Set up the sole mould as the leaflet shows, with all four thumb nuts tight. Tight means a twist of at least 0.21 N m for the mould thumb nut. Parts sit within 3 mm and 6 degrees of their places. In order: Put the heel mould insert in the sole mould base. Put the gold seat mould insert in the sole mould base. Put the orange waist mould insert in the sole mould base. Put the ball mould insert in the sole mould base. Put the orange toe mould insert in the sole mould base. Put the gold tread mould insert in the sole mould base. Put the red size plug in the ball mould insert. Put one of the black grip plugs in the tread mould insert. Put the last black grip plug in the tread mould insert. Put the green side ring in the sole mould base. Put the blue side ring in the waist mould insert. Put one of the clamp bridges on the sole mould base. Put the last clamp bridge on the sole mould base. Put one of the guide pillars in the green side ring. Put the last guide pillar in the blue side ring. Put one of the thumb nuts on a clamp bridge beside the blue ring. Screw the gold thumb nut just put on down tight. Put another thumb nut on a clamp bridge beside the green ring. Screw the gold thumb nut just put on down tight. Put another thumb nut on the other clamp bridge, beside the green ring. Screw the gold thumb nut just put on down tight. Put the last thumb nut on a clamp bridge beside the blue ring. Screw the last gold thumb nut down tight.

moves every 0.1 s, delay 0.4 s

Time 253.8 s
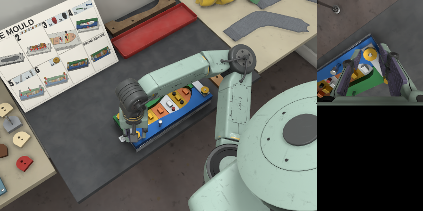C560 R488737356500600500400500495040e567691396

R500501500500441500475
R500501500500440500500e490523506
R499500500500444500500
R500500500501464500500
R500500500501492500500
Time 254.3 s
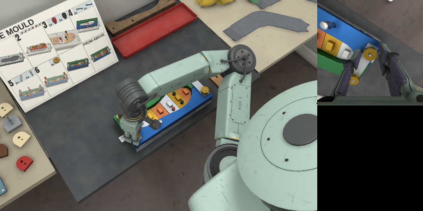C560 R488736356500600500470500405040e567691396

R500500500500521500500
R500501500500544500500
R500501499500554500500e511472493
R500501500500556500500
R500500500500556500500
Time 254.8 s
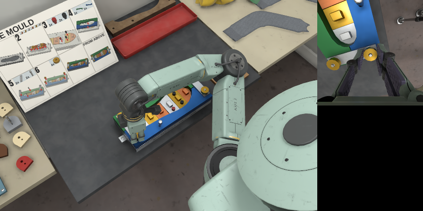C560 R488737356500600500528500404028e563700399

R500500500500556500500
R499500500500555500500e506480492
R499500500500555500500e503487494
R499500500500556500500e501498499
R499500500500556500500e501499500
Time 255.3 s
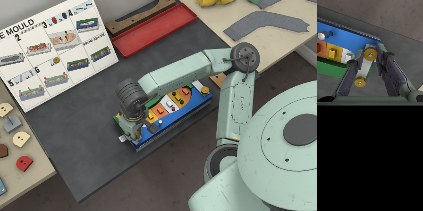C560 R488737356500600500434500425028e568687395

R500500500500555500500e500498499
R500500500500556500500e500500500
R500500501500556500500e500501500
R500500501501556500500e499502501
R500500501501557500500e499502501
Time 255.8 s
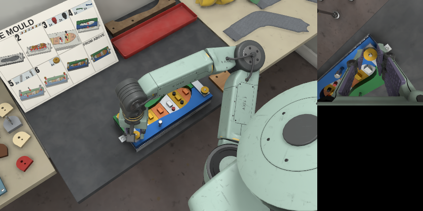C560 R488737356500600500402500519028e570681392

R500500501500556500500e501497499
R500500501500556500500e501499500
R500500501500551500500e502495497
R501500501500532500500
hold
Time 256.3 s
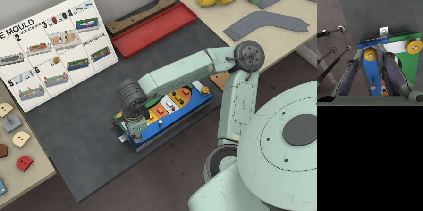C560 R488737356500600500467500594028e570682393

hold
hold
R501500501500524499500e498505503
R501500501500549499500e497509505
R501500501500559500500e499505502
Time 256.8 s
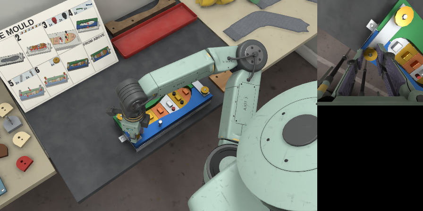C560 R487737356499600500527500596028e571679391

R501500501500555500500e499500499
R501500500500534499500
R501500499500513499500
hold
hold
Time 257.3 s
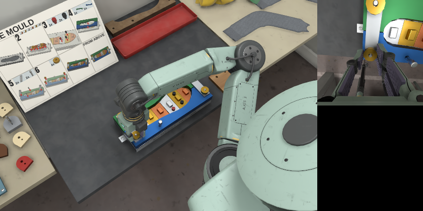C560 R487737356499600500581501558028e570681392

R501500499500501500515
hold
hold
hold
hold
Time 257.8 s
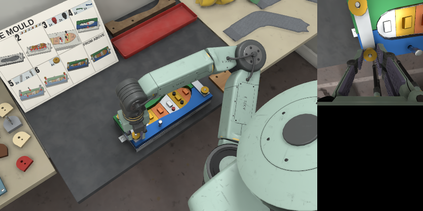C560 R487737356500600500591500541028e570680392

hold
R500489500
R500478500e499495498
R502470497
R505466493
R508466490
